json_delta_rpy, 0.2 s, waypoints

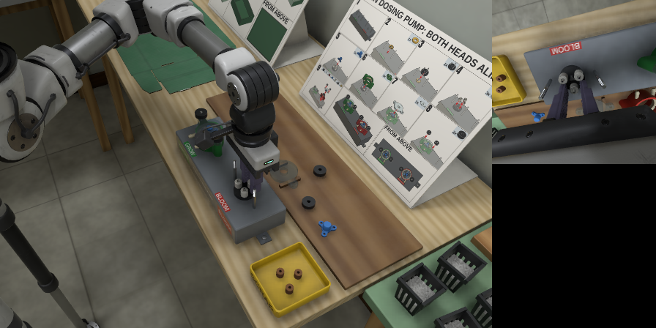R 608 -159 77, 0 0 -100, -2 100 0, 22. Base. Camera 350 -630 706, 32 60 -73, 89 -46 0

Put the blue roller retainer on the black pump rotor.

{"arm": {"position": {"x": 0.4, "y": -1.4, "z": 17.0}, "grip": 0.25}, "base": {"forward": -0.1, "left": 0.0, "turn_left": 0.0}}
